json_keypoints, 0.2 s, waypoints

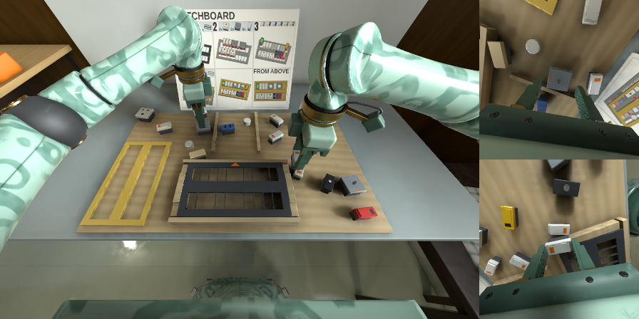R 448 -145 887, 0 -1 -100, -99 13 0, 44. L 614 119 870, 0 0 -100, 98 19 0, 60. Base. Head 0 54. Camera 216 0 1198, 58 0 -81, 0 -100 0
{"right": {"points": [448.9, -143.5, 1006.8, 480.1, -148.8, 886.7, 416.8, -140.2, 886.8]}, "left": {"points": [613.9, 118.7, 990.5, 653.4, 126.5, 870.5, 574.6, 111.3, 870.4]}, "base": [0.0, 0.0, 0.000], "head": [0.000, 0.950]}

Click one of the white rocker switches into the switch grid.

{"right": {"points": [439.2, -86.5, 1009.2, 466.4, -88.6, 889.1, 411.2, -84.8, 889.3]}, "left": {"points": [613.8, 118.8, 990.4, 653.4, 126.5, 870.4, 574.5, 111.3, 870.3]}, "base": [0.0, 0.1, 0.000]}
